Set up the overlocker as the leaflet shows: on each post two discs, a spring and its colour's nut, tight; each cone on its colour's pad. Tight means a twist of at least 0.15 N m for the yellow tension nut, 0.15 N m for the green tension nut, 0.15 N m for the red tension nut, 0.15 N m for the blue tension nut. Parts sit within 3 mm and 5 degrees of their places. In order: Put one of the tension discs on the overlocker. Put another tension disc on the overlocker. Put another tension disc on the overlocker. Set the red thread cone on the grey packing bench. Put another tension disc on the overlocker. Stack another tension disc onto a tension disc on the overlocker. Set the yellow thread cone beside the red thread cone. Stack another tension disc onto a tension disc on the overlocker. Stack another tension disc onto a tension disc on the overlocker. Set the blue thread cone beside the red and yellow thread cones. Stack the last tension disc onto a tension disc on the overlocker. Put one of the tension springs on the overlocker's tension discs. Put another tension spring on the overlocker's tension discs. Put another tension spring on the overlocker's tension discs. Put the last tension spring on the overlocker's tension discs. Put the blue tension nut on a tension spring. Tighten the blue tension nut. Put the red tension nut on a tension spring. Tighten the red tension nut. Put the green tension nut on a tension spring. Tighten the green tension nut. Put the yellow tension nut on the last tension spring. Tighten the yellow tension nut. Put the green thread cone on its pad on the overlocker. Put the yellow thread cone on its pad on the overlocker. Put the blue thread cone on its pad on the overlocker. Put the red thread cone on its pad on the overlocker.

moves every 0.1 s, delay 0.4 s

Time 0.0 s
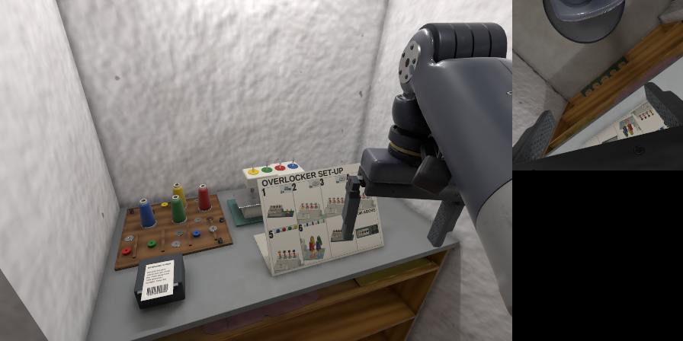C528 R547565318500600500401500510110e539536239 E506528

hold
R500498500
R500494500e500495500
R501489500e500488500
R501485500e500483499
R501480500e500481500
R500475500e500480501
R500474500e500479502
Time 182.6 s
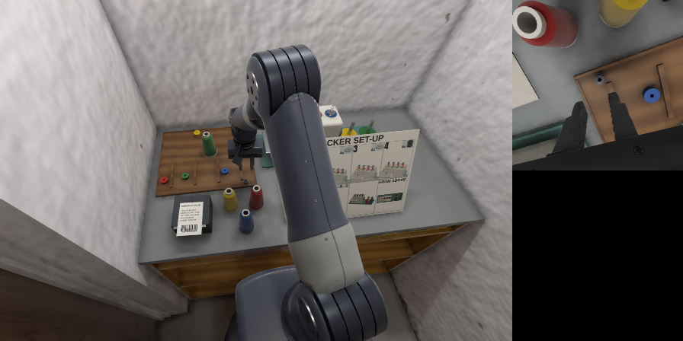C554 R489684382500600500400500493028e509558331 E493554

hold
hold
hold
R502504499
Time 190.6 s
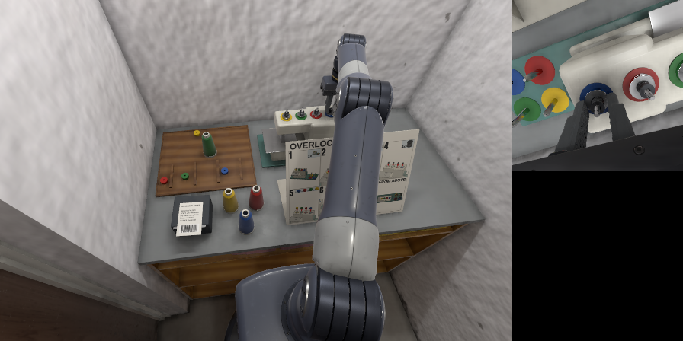C554 R567655429500600500400500493028e550582348 E493554

R496479498
R484472493501496500500
R471472487500491500512
R459479483500486500500
R452490481500483500500
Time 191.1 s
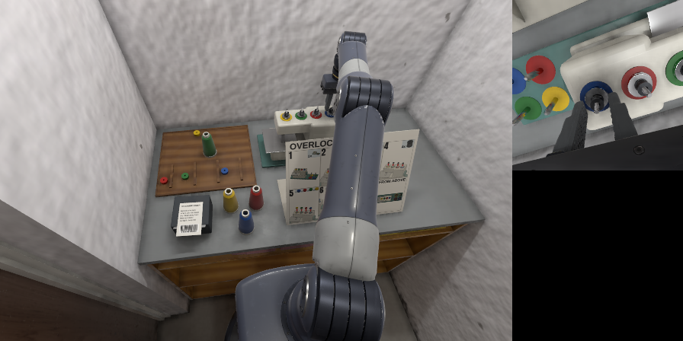C554 R566652429500600500400500493028e550581347 E493554

R449497481500481500500
R451502481500481500500
R452506482500482500500
R452509482500482500500
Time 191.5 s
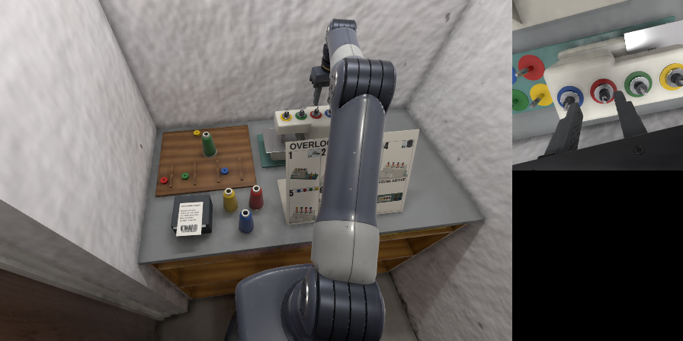C554 R552643424500600500403500477040e544569342 E493554

R452512481500481501500
R453514480500481501500
R455516481500481500500
R457517483500482500500
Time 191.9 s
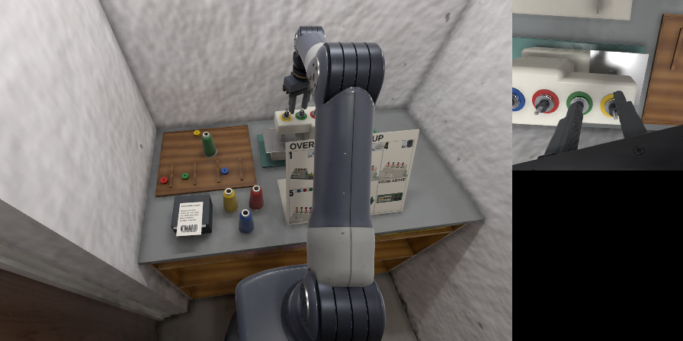C554 R531645416500600500413500450040e533559336 E493554

R457519484499482500500
R456521483499481500500
R457524484500481501500
R458526484500482501500
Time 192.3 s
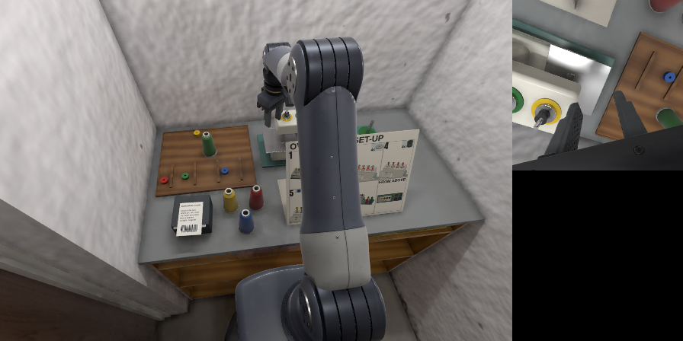C554 R510652408500600500431500427040e524556333 E493554

R460527485500482500500
R462528485500481500500
R465532486500481501500
R469536487501483501500
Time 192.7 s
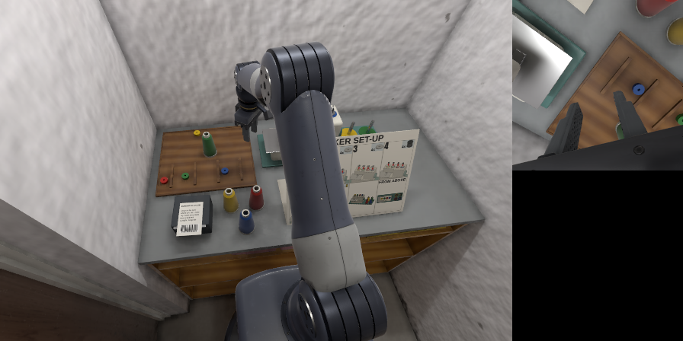C554 R491662401500600500455500411040e514558332 E493554

R477540490501485501500
R483541493500488500500
R491533497500493500500
R497522498
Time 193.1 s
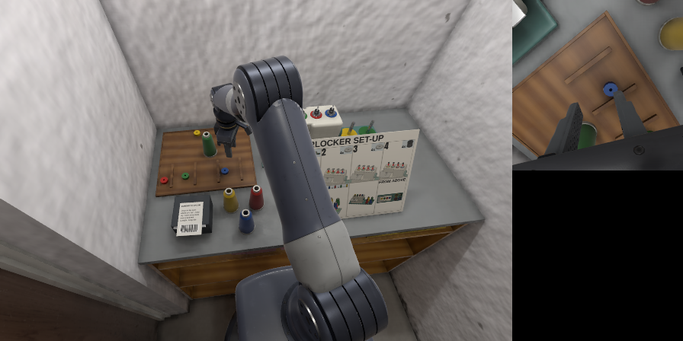C554 R474676395500600500482500402040e503564334 E493554

R500510499
R501502499
hold
hold
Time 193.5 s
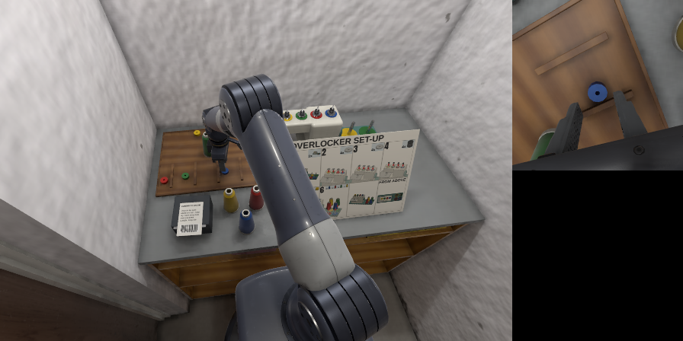C554 R468692392500600500497500400040e496575337 E493554

hold
hold
hold
R502499499
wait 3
R501504499
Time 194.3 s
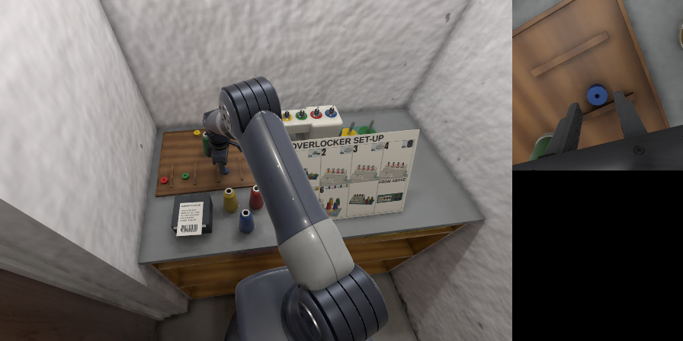C554 R468694392500600500497500400040e496577338 E493554

R501509499
R501514499
R501516500
R501513500
R501508499
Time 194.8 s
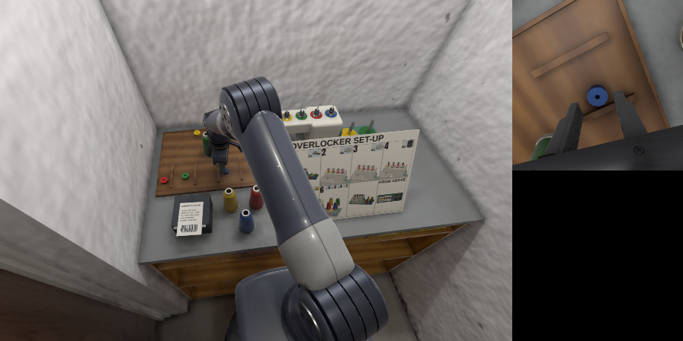C554 R468695392500600500497500400040e496577338 E493554

R501503499
hold
hold
R501499499500500500460
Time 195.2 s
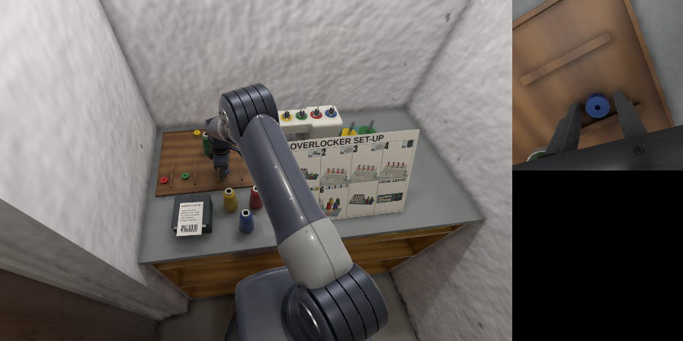C554 R468701392500600500497500400040e495582340 E493554

hold
hold
hold
hold
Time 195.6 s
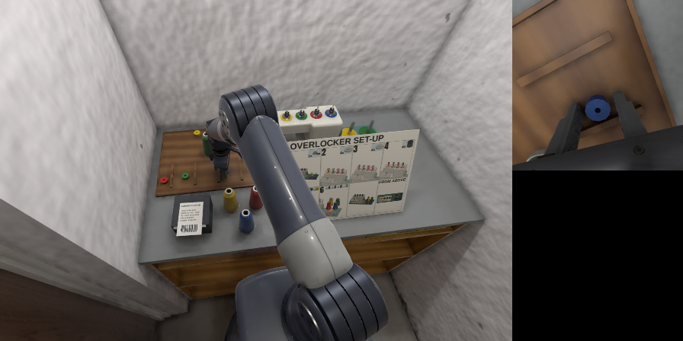C554 R468702392500600500497500400040e495582340 E493554

hold
hold
hold
R501491499
